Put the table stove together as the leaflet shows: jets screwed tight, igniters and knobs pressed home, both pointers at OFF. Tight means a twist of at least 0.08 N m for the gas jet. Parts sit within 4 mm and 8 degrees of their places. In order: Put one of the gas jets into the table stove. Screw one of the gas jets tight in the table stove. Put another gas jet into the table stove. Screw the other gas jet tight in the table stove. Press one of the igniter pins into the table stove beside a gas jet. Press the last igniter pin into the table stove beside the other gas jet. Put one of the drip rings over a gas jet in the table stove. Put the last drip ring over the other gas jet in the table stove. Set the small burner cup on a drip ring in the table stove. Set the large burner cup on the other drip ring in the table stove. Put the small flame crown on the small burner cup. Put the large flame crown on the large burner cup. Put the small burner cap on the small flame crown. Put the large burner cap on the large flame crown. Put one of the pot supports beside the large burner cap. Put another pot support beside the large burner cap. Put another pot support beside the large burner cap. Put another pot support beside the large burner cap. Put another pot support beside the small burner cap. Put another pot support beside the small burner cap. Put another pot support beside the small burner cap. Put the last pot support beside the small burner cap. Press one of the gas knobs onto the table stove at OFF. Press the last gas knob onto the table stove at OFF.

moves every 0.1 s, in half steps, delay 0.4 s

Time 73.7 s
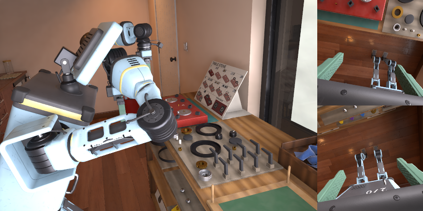C519 R461583465500600500519500402110e494564406 L482566558500600500518500402110e412523587

hold
B500501497
B500502489
B500504478
B500506467
B500508457
B500510447
B500511439
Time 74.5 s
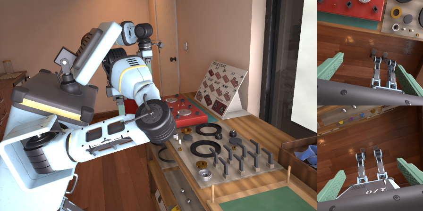C519 R460583464500600500515500401110e492564403 L485565556500600500515500401110e415523587

B500512433
B500513428
B500514423
B501515420
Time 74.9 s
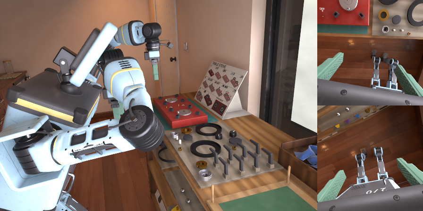C519 R458583456500600500500500400110e481564392 L496566544500600500500500400110e432523585

B501515420
B500514421
B500514424
B500513428
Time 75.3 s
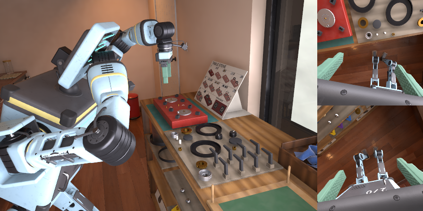C519 R453583446500600500478500403110e460564378 L509565523500600500477500403110e457523577

B500512433
B500511440
B500510448
B500508458
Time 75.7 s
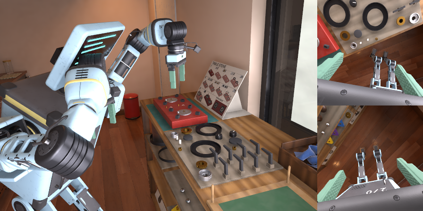C519 R446583438500600500456500410110e437564370 L518565499500600500456500410110e479523564

B500506468
B500504478
B500502489
hold
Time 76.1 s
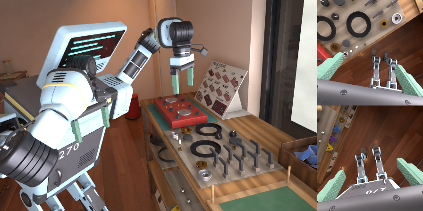C519 R440583433500600500442500418110e420564367 L521566482500600500442500419110e493523553

hold
L498512505500496500496e510512509 B500500500
L495528510500492500486e519524517
L495550517500488500500
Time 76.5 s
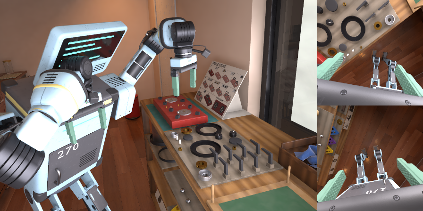C519 R438583432500600500439500421110e416564367 L521566478500600500439500421110e496523549

L495568521500484500488
L490580527500480500500
L489586527500478500488
L489586529500478500500
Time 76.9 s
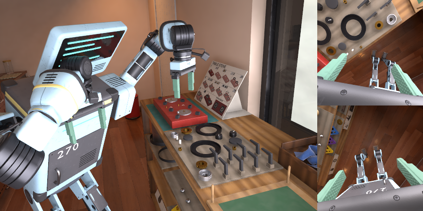C519 R438583431500600500439500421110e416564367 L520571479500600500443500418096e498527553

L491586529500478500488
L491586529498478501500e513538531
L491588529498478501489
L489586529500478500500
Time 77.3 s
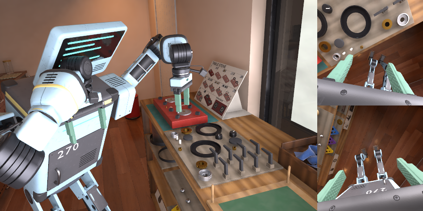C519 R438583432500600500439500421110e416564367 L518589485500600500456500410072e500533560

L489582527500480500493
L491570522500484500500
L494556519500486500500
L496538512500490500500
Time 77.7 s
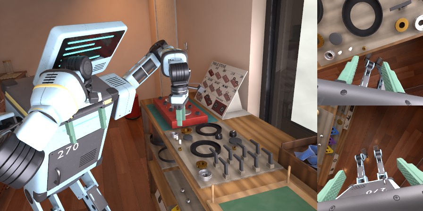C519 R438583432500600500439500421110e416564367 L516608491500600500472500404049e503540566

L496524508500494500500
hold
L500502500500500500503
L500500500
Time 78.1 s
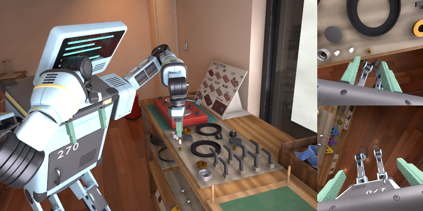C519 R438583432500600500439500421110e416564367 L515621496500600500482500402042e504545569

L500500500500500500495
hold
hold
hold
